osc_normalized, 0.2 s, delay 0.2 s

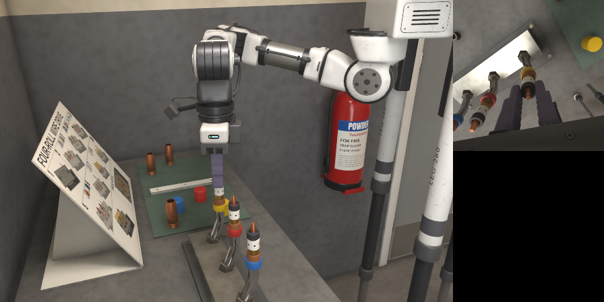R 589 237 177, 0 0 -100, 0 -100 0, 19. Base. Camera 534 868 494, 5 -92 -38, -100 -5 -3

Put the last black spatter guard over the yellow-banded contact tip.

[0.000, 0.000, 0.000, 0.000, 0.000, 0.000, 0.46, 0.000, 0.000, 0.000]
